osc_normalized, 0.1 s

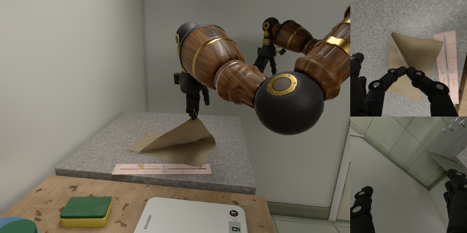R 699 -237 186, 0 0 -100, 0 100 0, 126, tips 0 -75 145, 23 74 147, 0 74 147, -23 74 147. L 491 399 144, 14 -20 -97, -57 78 -25, 0, tips 0 4 145, 23 -83 143, 0 -11 149, -23 -85 142. Camera -72 866 373, 78 -55 -31, -57 -82 0

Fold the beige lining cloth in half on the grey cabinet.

[0.000, 0.000, 0.000, 0.000, 0.000, 0.000, -1.00, 0.000, 0.000, 0.000, 0.000, 0.000, 0.000, 0.000, 0.000, 0.000, 0.000, 0.000, 0.000, 0.024, 0.001, 0.039, 0.000, 0.000, 0.000, 1.00, 0.000, 0.000, 0.000, 0.000, 0.000, 0.000, 0.000, 0.000, 0.000, 0.000, 0.000, 0.000]
